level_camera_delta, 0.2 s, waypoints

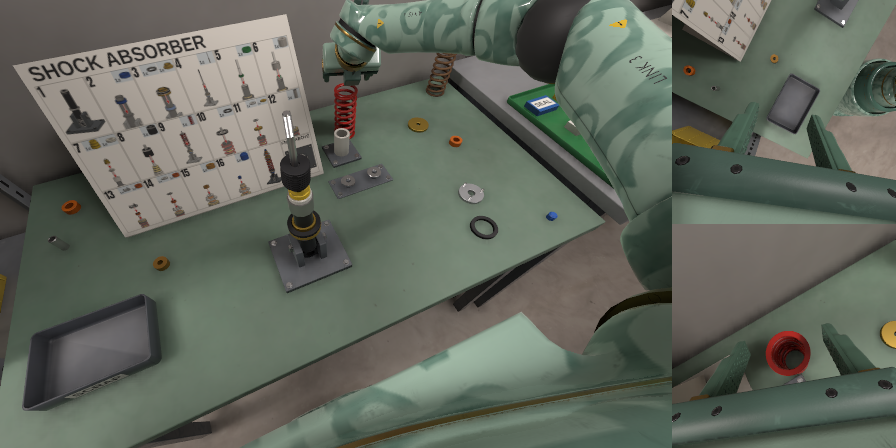R 25 379 659, -5 73 68, 100 0 8, 83. L -440 181 131, 27 94 23, 64 1 -77, 56. Camera 544, 0 84 55, 100 0 0

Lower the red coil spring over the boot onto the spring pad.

R497504503501501500500 L501499499500501500499
